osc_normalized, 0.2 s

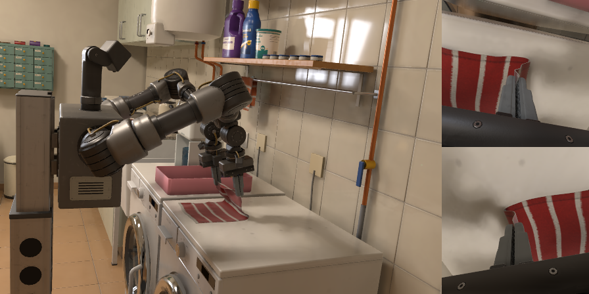R 549 -96 952, 21 0 -98, -98 0 -21, 2. L 533 85 940, 21 0 -98, 98 1 21, 3. Base. Camera -46 -1429 1375, 35 92 -18, 94 -34 8

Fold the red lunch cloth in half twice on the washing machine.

[-0.123, -0.005, -0.029, 0.004, -0.036, 0.000, 1.00, -0.107, 0.001, -0.024, -0.002, -0.030, 0.000, 0.90, 0.000, 0.000, 0.000]
